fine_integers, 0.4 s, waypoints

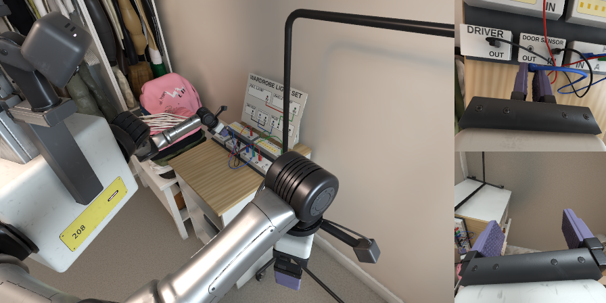R 603 13 496, 0 0 -100, 0 -100 0, 94. L 70 779 134, 25 46 -85, 86 -52 -3, 12. Base. Camera 639 -239 937, -38 68 -63, 91 40 -12
60294,1256,49607,31413,0,1,9400,6999,77896,13361,-24149,-13534,-6679,1184,0,0,0

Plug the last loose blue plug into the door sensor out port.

60309,1262,49620,31416,0,0,9400,7418,78430,11960,-23615,-13928,-7395,0,7,-6,3
